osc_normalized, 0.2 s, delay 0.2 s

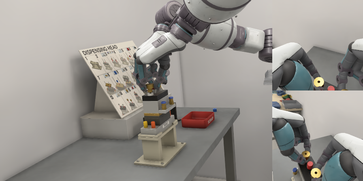R 803 247 235, -34 22 -91, 56 83 -1, 8, tips 20 38 153, 24 77 154, 8 56 78. L 780 318 234, 35 -23 -91, -56 -83 -1, 8, tips 22 -38 153, 23 -78 155, 9 -56 78. Camera 199 1113 404, 61 -77 -18, -79 -60 -11

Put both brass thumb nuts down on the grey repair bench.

[0.006, -0.004, 0.019, 0.000, 0.000, 0.000, 1.00, 0.000, 0.000, 0.000, 0.000, 0.000, 0.000, 0.000, 0.000, 0.000, 0.002, -0.001, 0.017, 0.000, 0.000, 0.000, 1.00, 0.000, 0.000, 0.000, 0.000, 0.000, 0.000, 0.000, 0.000, 0.000]
